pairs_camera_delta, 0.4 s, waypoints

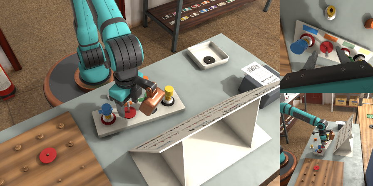R -38 44 755, 1 65 76, 57 -63 53, 60. Camera 664, -1 -65 -76

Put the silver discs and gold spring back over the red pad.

position x=-27 y=-57 z=-11 rotation rx=-0.1 ry=-14.5 rz=-17.1 grip=-14
